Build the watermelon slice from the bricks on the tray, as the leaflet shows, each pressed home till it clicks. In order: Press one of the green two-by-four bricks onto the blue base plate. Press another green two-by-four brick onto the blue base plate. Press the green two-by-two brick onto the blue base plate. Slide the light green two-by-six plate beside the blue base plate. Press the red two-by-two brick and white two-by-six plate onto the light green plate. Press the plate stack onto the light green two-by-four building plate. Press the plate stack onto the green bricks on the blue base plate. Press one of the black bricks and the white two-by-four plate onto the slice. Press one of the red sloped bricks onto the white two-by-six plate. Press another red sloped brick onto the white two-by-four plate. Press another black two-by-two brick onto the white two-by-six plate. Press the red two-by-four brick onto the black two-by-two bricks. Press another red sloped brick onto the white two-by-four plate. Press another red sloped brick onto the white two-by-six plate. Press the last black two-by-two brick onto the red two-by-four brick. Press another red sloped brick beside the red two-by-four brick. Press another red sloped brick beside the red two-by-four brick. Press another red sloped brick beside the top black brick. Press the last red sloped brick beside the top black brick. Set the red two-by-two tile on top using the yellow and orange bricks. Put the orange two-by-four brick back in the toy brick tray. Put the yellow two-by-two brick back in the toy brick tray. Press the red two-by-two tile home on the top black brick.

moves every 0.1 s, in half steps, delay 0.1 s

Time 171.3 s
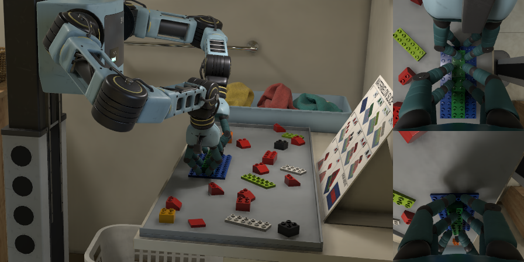C515 R506631653507594534401502516007t519488631i519511631m481513631r481492628e461573570 L511624669494592461401500515011t518513631i519485631m481485631r481515631e505559765

L500510500t500496499i500506498m500506498r500494498
L500510500t500488495i500517492m500517492r500483492
L498510500t500503502i500495503m500496503r500504503
L498510500t500497498i500506498m500506498r500494498
L498510500t500504502i500493504m500494503r500506503
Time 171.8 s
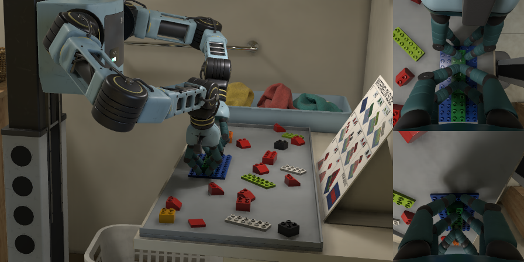C515 R506631653507594534401502516007t519488631i519512631m481513631r481492628e461573570 L511626669494591459401500515000t518508630i519494628m481493628r481506629e504561765

L500512500t500496499i500504499m500505499r500495499
L500512498t500492497i500510495m500511495r500489495
L499514496t500502501i500497502m500497502r500503502
L499514496i500495502
L497514496
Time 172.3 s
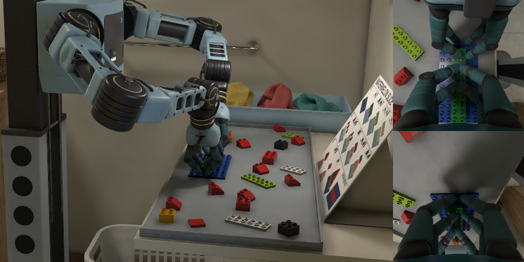C515 R506631653507594534401502516007t519488631i519511631m481513631r481492628e461573570 L511627669494591460401500515000t518508630i519494629m481493629r481506629e504561765

hold
hold
Lr500506503
hold
hold
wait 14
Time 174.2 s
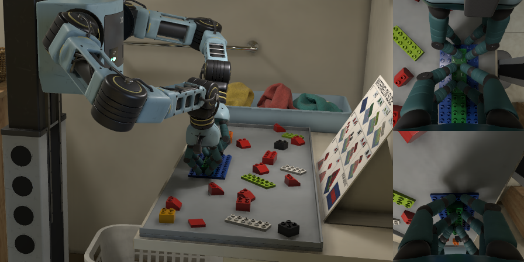C515 R506631653507594534401502516007t519488631i519511631m481513631r481492628e461573570 L511627669495591460401501515005t518511631i519490631m481489630r481505628e504561765

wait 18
R498506498 L496504499
R498498498 L496496499
R498486498 L496482497
R498474500 L498470498
R496470501 L498466498
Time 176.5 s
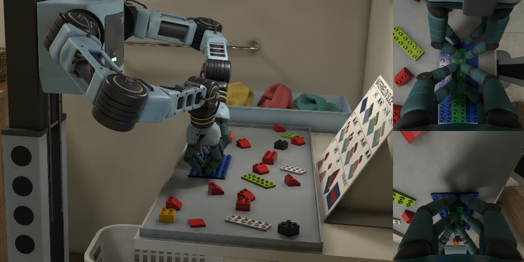C515 R506630653507594534401501516008t519488631i519512631m481512631r481490630e461573570 L511626669494591460401500515005t518511631i519490631m481489631r481506629e504561765

R496472503 L498470500
R498482502r500500499
Rr500500499 L498492500
hold
R498500500
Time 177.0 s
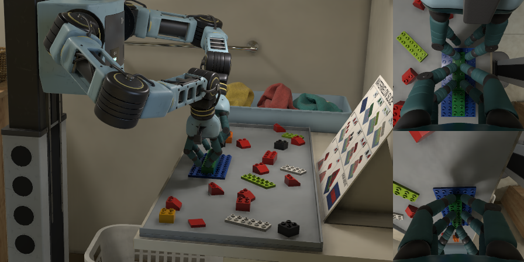C515 R506625653506594533401501516008t519488631i519512631m481512631r481488631e462572570 L511621669494591459401500515005t518511631i519490631m481489631r481511631e504559766

hold
Rr500500501
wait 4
L498500502
hold
hold
hold
R506498499498494498500t500488500i500512500m500512500r500488500 L511500519502492502500t500512500i500487500m500488500r500512500
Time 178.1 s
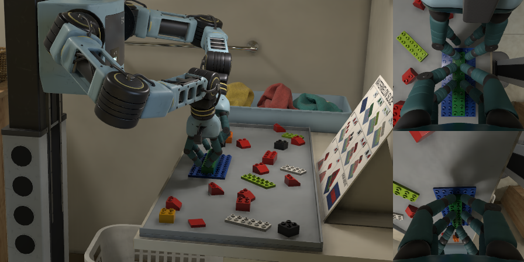C515 R506625653506594533401501516008t519488631i519512631m481512631r481488631e462572570 L511621669494591459401500515005t518511631i519490631m481489631r481511631e504559766

R514496496494486499500t500481500i500519500m500519500r500481500 L525500537506486503500t500521500i500479500m500480500r500520500
R525496493490476497500i500518500 L547498564511474505500t500519500
R535494491485468496500 L564500584513466504500
R541494491483464496500 L574500599515460506500
R545492488483460496500 L578500603517458506500
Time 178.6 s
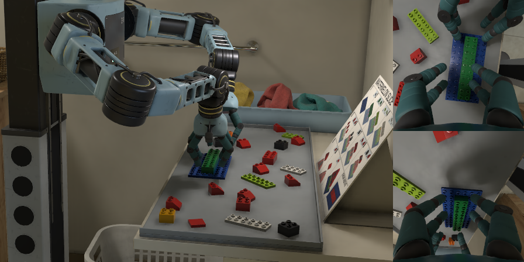C515 R511625651503596528400503502044t519469631i519530631m481530631r481470632e465571572 L519621680497593464400497499044t518531631i519470631m481471631r481529631e502557771

R545494486483460496500 L578498603517458508500
R545494486483460494500 L580496602517458508500e482480533
R545494486483460494500e538482529 L578496605517458508500
R545492486483460494500 L578496605517458506500
R545490488483460494500 L579496607519458506500
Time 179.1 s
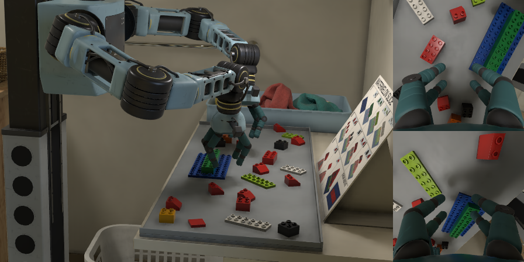C515 R520624648499599517404504472046t519469631i519531631m481531631r481469632e473569578 L536621702501597475405493469046t518531631i519469631m481469631r481531631e497554780

R545492488481460494500 L581496606519458506500
R547496488481460494500 L581498606519458506500
R549502487483462494500 L581498606517458506500
R551512487485468494500 L580500604517458506500
R553520487489474495500 L580500602517458506500
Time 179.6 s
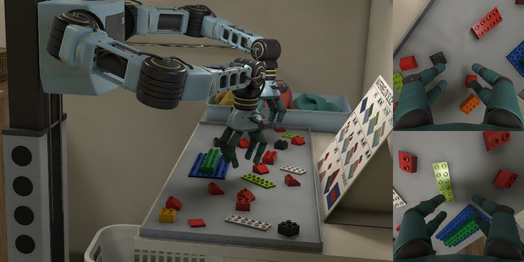C515 R530623646499600504416501446046t519469631i519531631m481531631r481469632e480565585 L553621724502599487419494441046t518531631i519469631m481469631r481531631e496552783

R551528489494484497500 L580504600519458506500
R545532492 L580508598519458506500
R529524494 L575518597517464504500
L570526590512474502500
L558534573508484501500
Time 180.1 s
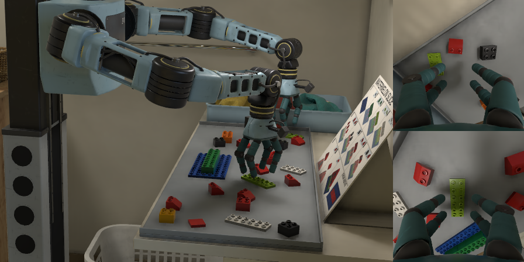C515 R540629644500600500421500438046t519469631i519531631m481531631r481469632e484566591 L569623746498600498440498420046t518531631i519469631m481469631r481531631e499553777

L543534553
L526526529
L512514513
hold
hold
